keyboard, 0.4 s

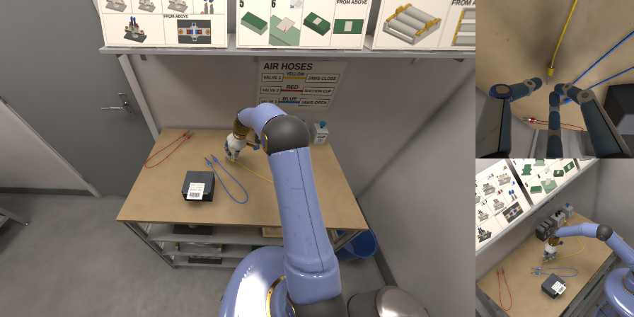R -28 623 612, -23 96 17, -72 -5 -69, 16, tips 0 -32 146, 7 4 147, -8 4 147. Base. Camera 694, 0 73 68, 100 0 0

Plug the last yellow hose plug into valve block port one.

> d3 f27 w2 q9 x1
